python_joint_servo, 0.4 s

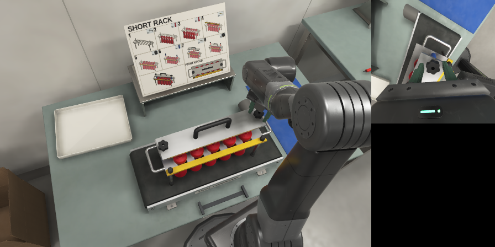R joints 25 22 99 0 59 -137, 392 -224 291, 0 1 -100, -93 -37 0, 47. Torso joints 467. Base. Camera 96 255 1082, 43 -26 -87, -50 -86 1
arm.servo_j([0.434, 0.380, 1.735, 0.009, 1.028, -2.386])
arm.gripper.move(0.047)
torso.move(0.467)
base.move(0.000, 0.000, 0.000)

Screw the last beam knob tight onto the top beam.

arm.servo_j([0.434, 0.378, 1.737, 0.004, 1.024, -2.379])
arm.gripper.move(0.009)
